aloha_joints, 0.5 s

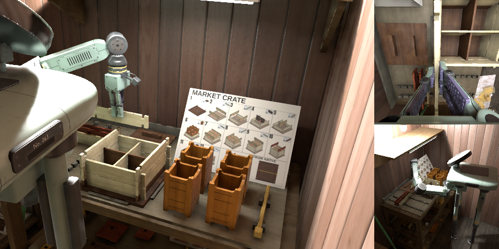R joints -51 111 63 104 62 109 36, 640 -43 212, 0 0 -100, -99 15 0, 8. Torso joints 602. Base. Camera -379 -470 663, 90 15 -41, 19 -98 6
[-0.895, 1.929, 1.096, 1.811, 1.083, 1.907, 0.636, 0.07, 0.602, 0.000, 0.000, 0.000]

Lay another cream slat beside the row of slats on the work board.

[-1.107, 1.937, 1.157, 1.724, 1.126, 1.894, 0.955, 0.00, 0.602, 0.000, 0.000, 0.000]
